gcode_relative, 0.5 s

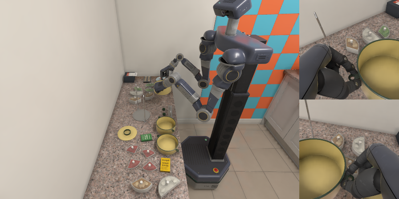R 410 -215 193, 10 45 -89, 98 -21 1, 0, tips 15 37 124, 16 55 126, 7 45 63, -10 43 56, -22 42 51. L 446 -52 194, -8 -45 -89, -98 18 0, 0, tips 23 -34 125, 24 -55 126, 7 -45 63, -10 -43 55, -22 -42 51. Base. Camera 474 1012 872, 4 -81 -58, -100 -3 -3

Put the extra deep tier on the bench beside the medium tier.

T1 G91 G1 X-24.5 Y-26.8 Z-26.6 A0.1 B0.0 C-9.7 S0.0
T2 G91 G1 X1.3 Y-32.4 Z-25.9 A0.2 B0.1 C-9.7 S0.5
